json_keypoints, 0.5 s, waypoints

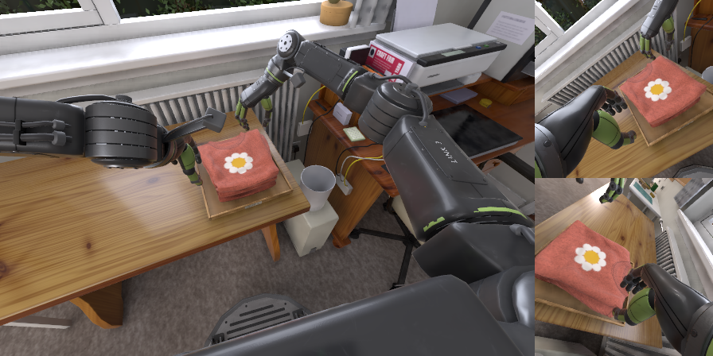R 611 -113 114, 0 1 -100, 1 100 1, 42, tips 14 18 125, 21 75 125, 4 76 125, -13 76 121, -28 78 109. L 421 60 164, 2 -13 -99, -100 -5 -1, 47, tips 15 -16 124, 21 -77 125, 4 -78 125, -13 -78 122, -28 -79 109. Base. Head -14 52. Camera 96 -19 508, 60 -15 -78, -25 -97 0
{"right": {"points": [610.7, -114.0, 233.6, 610.5, -144.2, 113.4, 611.1, -82.2, 113.8], "thumb": [14.4, 18.5, 124.6], "index": [20.8, 75.4, 125.2], "middle": [4.0, 75.5, 125.1], "ring": [-12.7, 76.0, 121.4], "little": [-28.0, 78.0, 109.1]}, "left": {"points": [418.4, 75.4, 283.2, 387.4, 58.3, 163.8, 454.0, 61.6, 164.6], "thumb": [15.2, -15.7, 124.2], "index": [20.9, -77.2, 125.3], "middle": [4.3, -77.6, 125.2], "ring": [-12.7, -77.7, 121.6], "little": [-27.9, -79.5, 109.4]}, "base": [0.0, 0.0, 0.000], "head": [-0.248, 0.900]}

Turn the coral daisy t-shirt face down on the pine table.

{"right": {"points": [609.7, -111.7, 191.7, 611.2, -141.9, 71.5, 608.6, -80.0, 71.9], "thumb": [14.5, 18.2, 124.6], "index": [20.7, 75.6, 125.2], "middle": [4.0, 75.6, 125.0], "ring": [-12.7, 75.4, 121.4], "little": [-27.9, 77.9, 109.1]}, "left": {"points": [418.5, 75.4, 283.1, 387.5, 58.4, 163.7, 453.9, 61.7, 164.6], "thumb": [15.4, -15.6, 124.2], "index": [20.9, -77.0, 125.3], "middle": [4.1, -78.2, 124.8], "little": [-27.9, -79.3, 109.8]}, "base": [0.0, 0.1, 0.000]}
